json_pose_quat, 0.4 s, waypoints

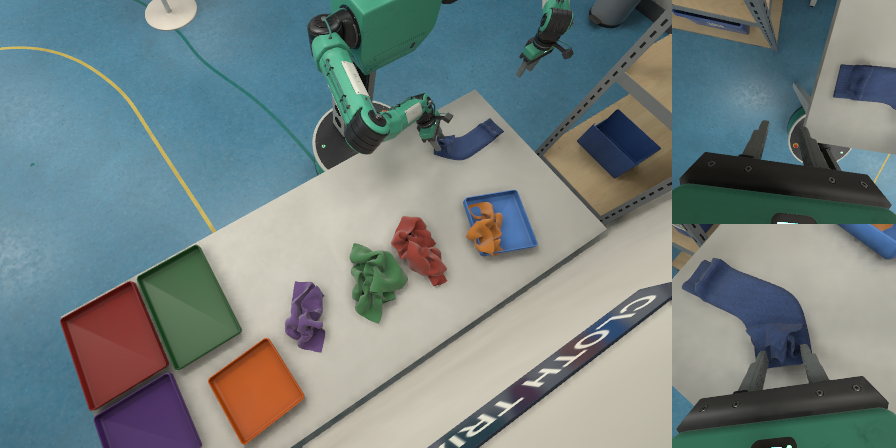R 447 25 810, 43 37 -82, 65 -76 0, 48. L 419 405 942, 0 0 -100, 0 -100 0, 44. Base. Camera 919 -716 2015, -31 17 -94, 52 85 -1
{"right": {"position": [0.447, 0.025, 0.810], "rotation": [0.104, -0.896, -0.329, -0.279], "gripper": 0.048}, "left": {"position": [0.419, 0.405, 0.942], "rotation": [0.001, 1.000, 0.001, -0.002], "gripper": 0.044}, "base": [0.000, 0.000, 0.000]}

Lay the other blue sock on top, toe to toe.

{"right": {"position": [0.450, 0.027, 0.805]}}
